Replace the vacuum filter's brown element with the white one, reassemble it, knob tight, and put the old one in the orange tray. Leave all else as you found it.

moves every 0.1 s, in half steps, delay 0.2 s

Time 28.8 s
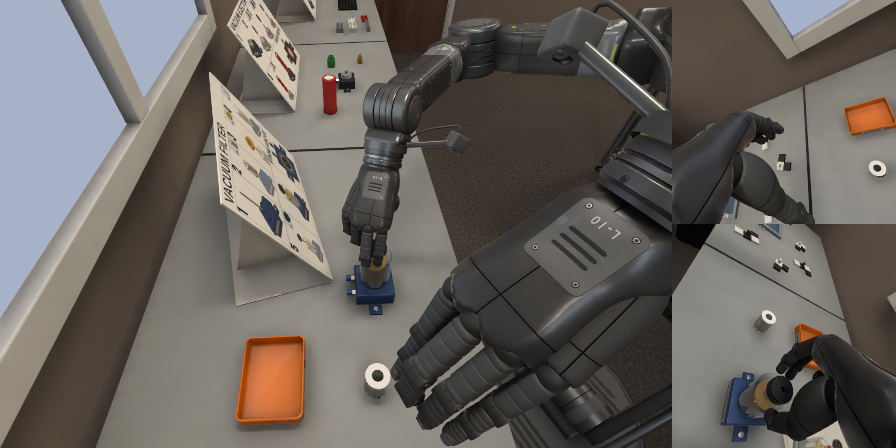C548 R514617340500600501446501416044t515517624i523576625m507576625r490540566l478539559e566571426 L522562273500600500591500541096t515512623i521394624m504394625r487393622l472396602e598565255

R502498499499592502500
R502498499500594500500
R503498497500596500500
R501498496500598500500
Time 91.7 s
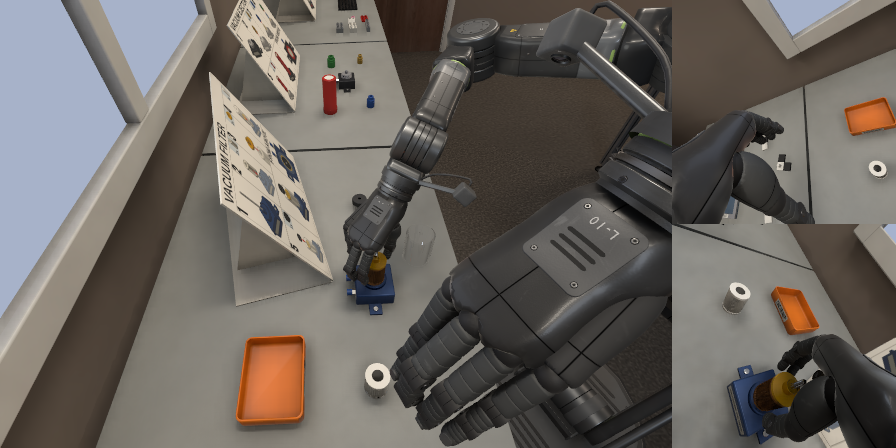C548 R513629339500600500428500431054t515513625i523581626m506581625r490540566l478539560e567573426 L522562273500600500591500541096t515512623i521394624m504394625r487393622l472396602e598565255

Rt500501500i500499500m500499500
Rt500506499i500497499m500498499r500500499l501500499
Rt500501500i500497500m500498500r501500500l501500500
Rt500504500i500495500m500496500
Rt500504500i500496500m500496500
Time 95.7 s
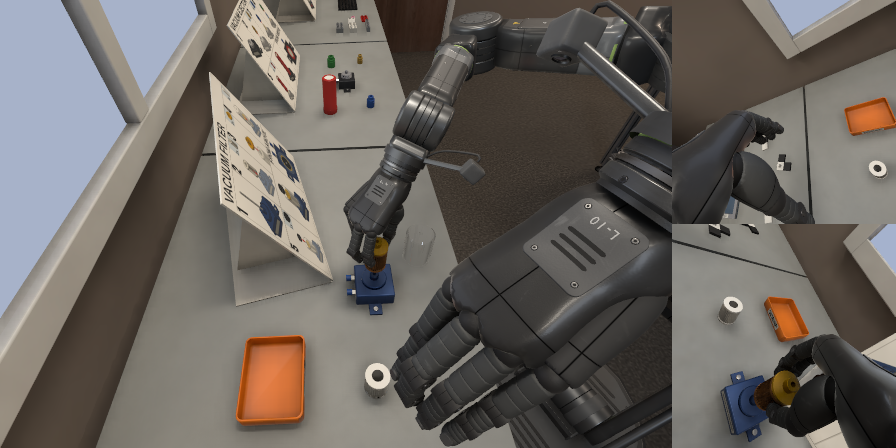C548 R513617339500600499428500431030t515524624i524569626m506568625r490542556l478541551e566569427 L522562273500600500591500541096t515512623i521394624m504394625r487393622l472396602e598565255

R504442501
R504450499
R502464499
R501480502
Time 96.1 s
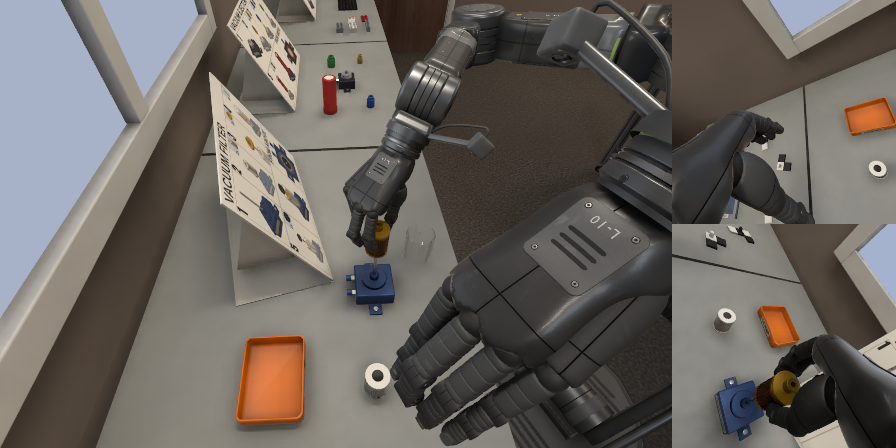C548 R513606340500600500428500431030t515524624i524569626m506568625r490542556l478541551e566565427 L522562273500600500591500541096t515512623i521394624m504394625r487393622l472396602e598564255

R502490509
R502494515
R500494521
R499496527
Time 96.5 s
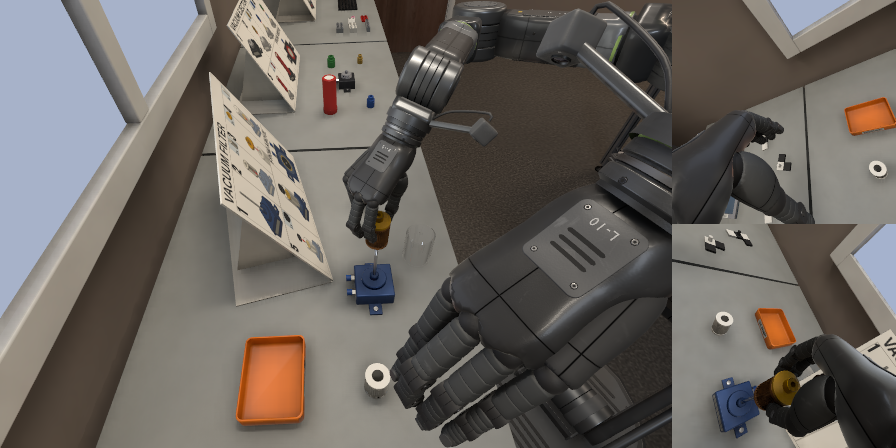C548 R513604341500600500428500431030t515524624i524569626m506568625r490542556l478541551e567564428 L522562273500600500591500541096t515512623i521394624m504394625r487393622l472396602e598564255

R500496531t501517496i498490497m501494498r500501500
R499498533
R500498531
R499500533
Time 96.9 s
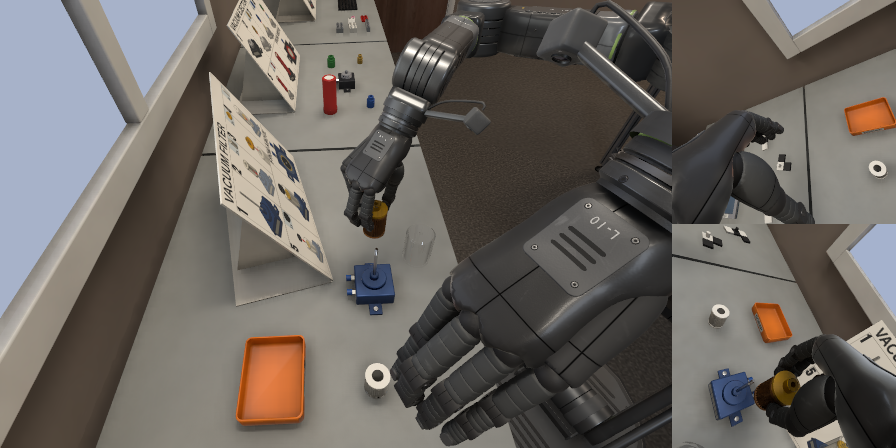C548 R512604348500600500428500431030t515524624i524569625m506568625r490543556l478541551e570563432 L522562273500600500591500541096t515512623i521394624m504394625r487393622l472396602e598564255

R501504535
R500514539
R499522541
R499530548
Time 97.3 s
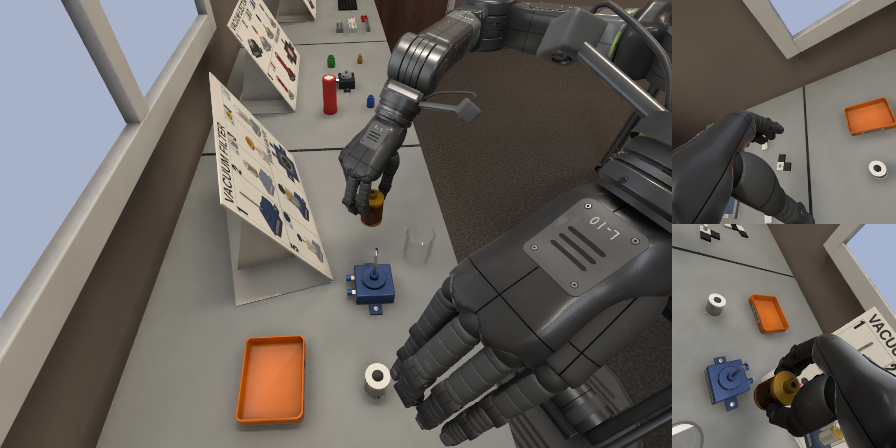C548 R512605356500600500428500431030t515524624i524569625m507568625r490543556l478541551e574563437 L522562273500600500591500541096t515512623i521394624m504394625r487393622l472396602e598564255

R501532548
R500538546
R500540539
R500542529
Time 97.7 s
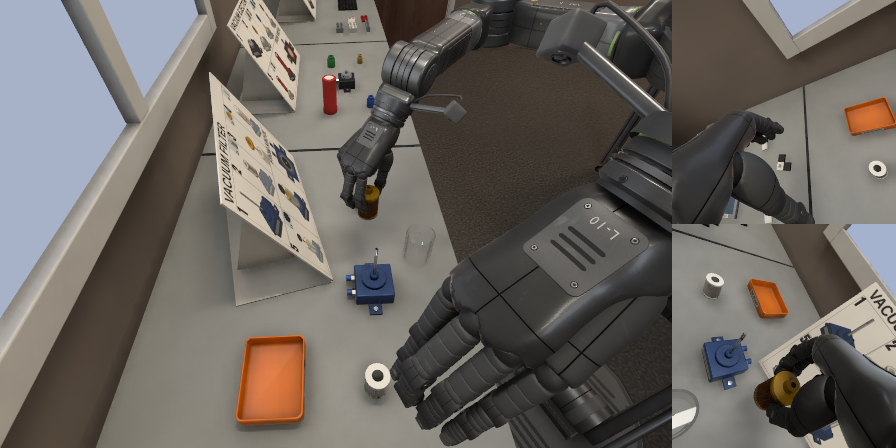C548 R511614367500600500428500431030t515524624i524569625m507568625r490543556l478541551e580563442 L522562273500600500591500541096t515512623i521394624m504394625r487393622l472396602e598564255

R501540519
R501544511
R500548506
R501554504
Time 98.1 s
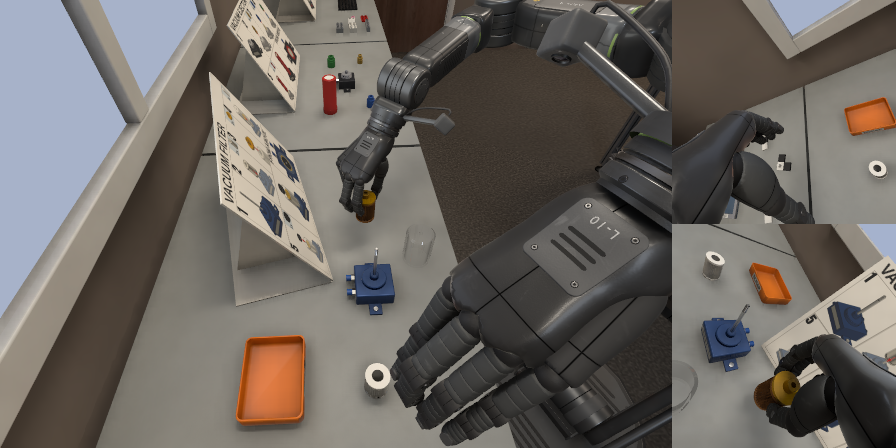C548 R510622370500600499428500431030t515524624i524569625m507568625r490543556l478541551e582564443 L522562273500600500591500541096t515512623i521394624m504394625r487393622l472396602e598564255

R503556505
R503548503
R502536501
R502524499
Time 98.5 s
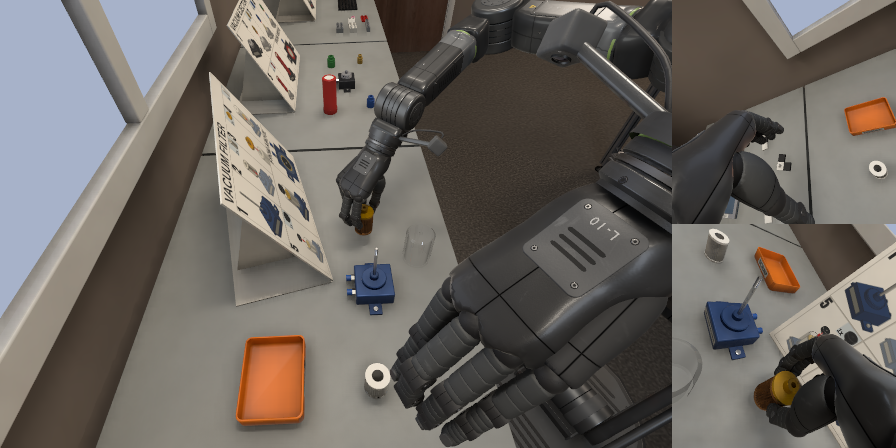C548 R510635372500600499428500431030t515524624i524569625m507568625r490543556l478541551e581567442 L522562273500600500591500541096t515512623i521394624m504394625r487393622l472396602e598564255

R502514499
R501508498
R501504498
R502504499
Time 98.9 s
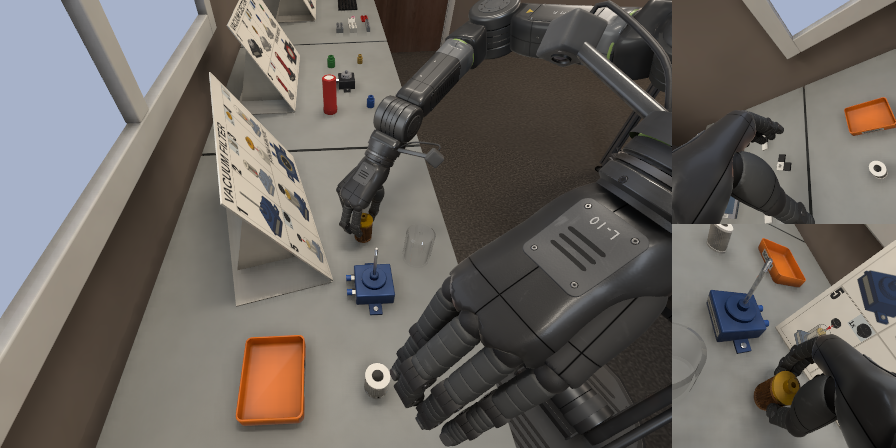C548 R510638372500600500428500431030t515524624i524569625m507568625r490543556l478541551e580568441 L522562273500600500591500541096t515512623i521394624m504394625r487393622l472396602e598564255

Re496492499
hold
hold
hold
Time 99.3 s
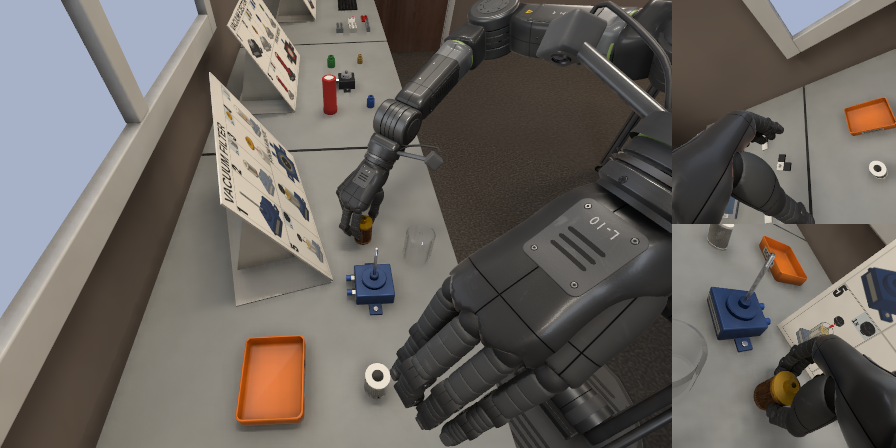C548 R510639372500600500428500431030t515524624i524569625m507568625r490543556l478541551e580567441 L522562273500600500591500541096t515512623i521394624m504394625r487393622l472396602e598565255

hold
Rt502513497i498492498m500496499
Rt501504499i499497499m500499499
Rt500499500i500501500m500501500
Rt500499500m500501500
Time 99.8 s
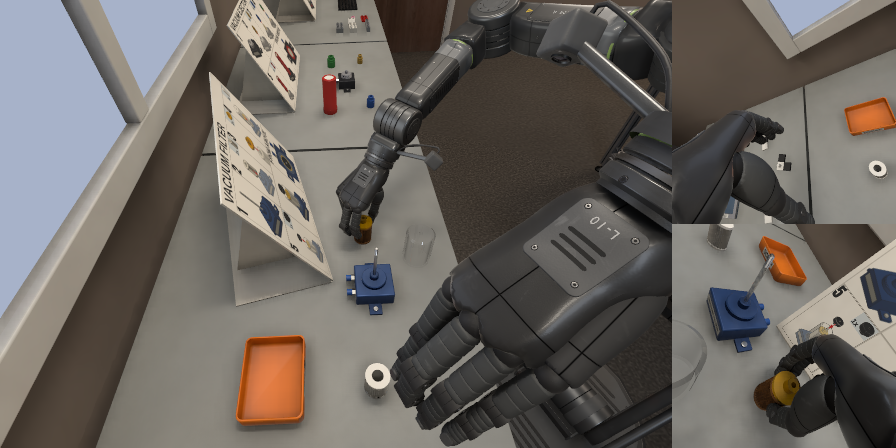C548 R510639372500600500428500431032t515523624i524570625m507569625r490543556l478541551e580567441 L522562273500600500591500541096t515512623i521394624m504394625r487393622l472396602e598565255

Rt500499500i500502500m500502500
Rt500498500i500502500m500502500
Rt500495500i500506500m500506500r500499501l500499501
Rt500490500i500510500m500511500r500500503l501498503
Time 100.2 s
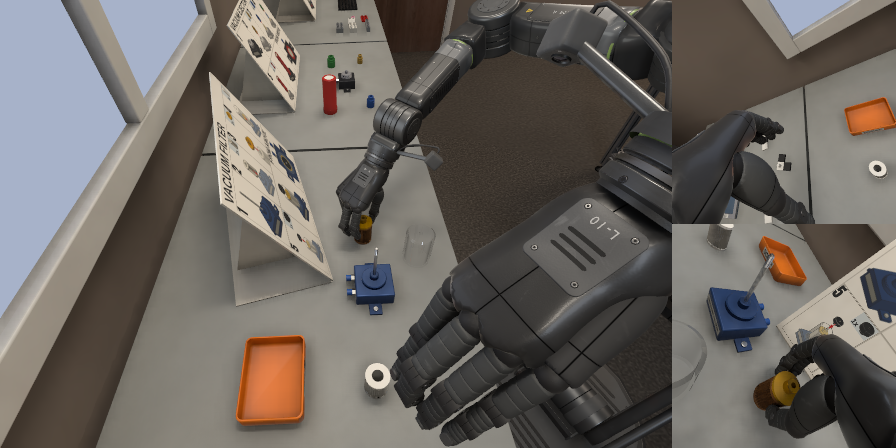C548 R510639372500600500428500431037t515520624i524572625m507571625r490543556l478541551e580567441 L522562273500600500591500541096t515512623i521394624m504394625r487393622l472396602e598565255

Rr500499504l501498505
Rr500499503
Rr500497504
Rr500498504l500500502
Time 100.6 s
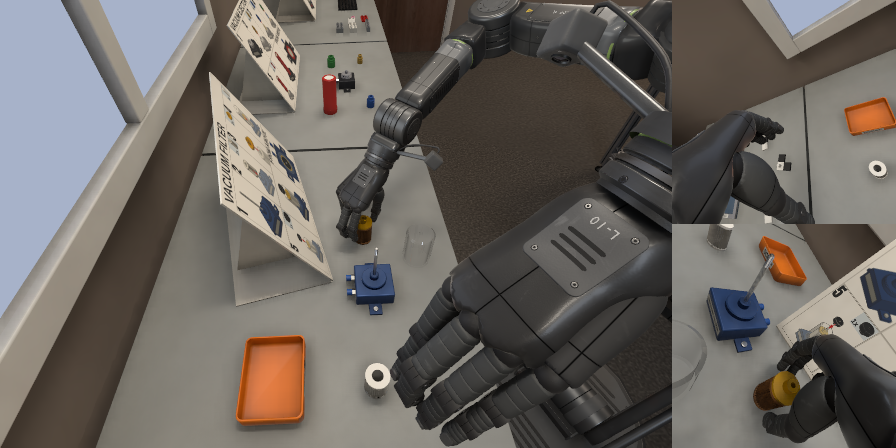C548 R510639372500600500428500431055t515512624i524582625m507582625r490542560l479539555e580567441 L522562273500600500591500541096t515512623i521394624m504394625r487393622l472396602e598565255

R502494499r500498503
R502480499r500500502l500500502
R502464499r500500502
R502456499l501500502
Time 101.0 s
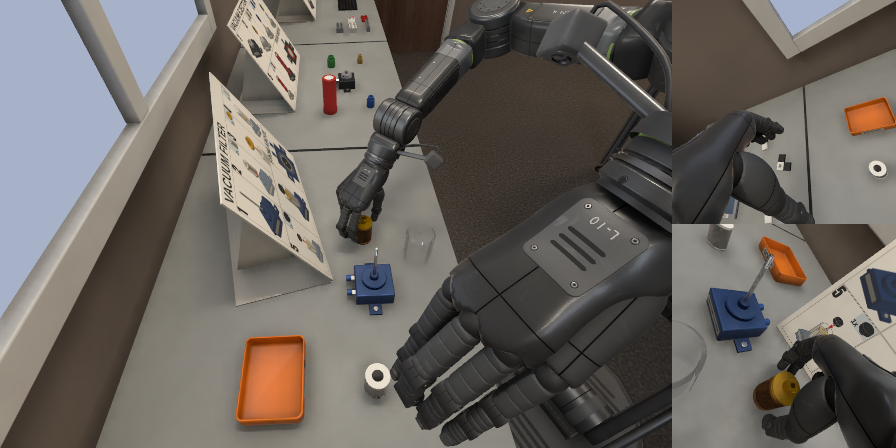C548 R510638371500600500428500431056t515511624i524582625m507582625r490539564l478539558e580567441 L522562273500600500591500541096t515512623i521394624m504394625r487393622l472396602e598565255

R502456499r500501501
R502456499
R502458499
R502472499
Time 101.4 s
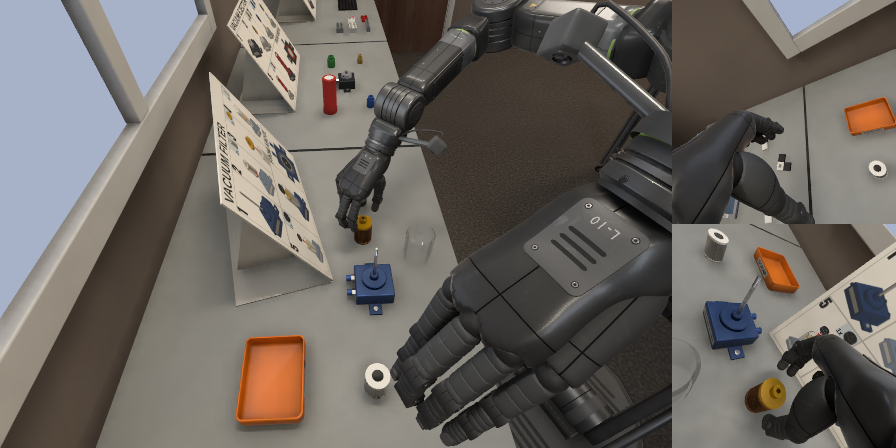C548 R510629371500600500428500431056t515511624i524582625m507582625r490540566l479539559e581565443 L522562273500600500591500541096t515512623i521394624m504394625r487393622l472396602e598565255

hold
R502496499
hold
R502492494
R500468477
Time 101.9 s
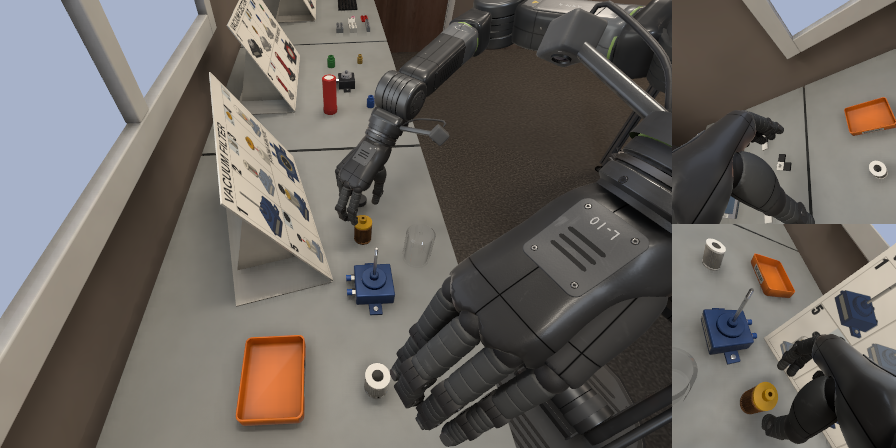C548 R510626371500600500428500431056t515511624i524582625m507582625r490540566l479539559e581564443 L522562273500600500591500541096t515512623i521394624m504394625r487393622l472396602e598565255

R499444458
R499432444
R499436437
R499452435
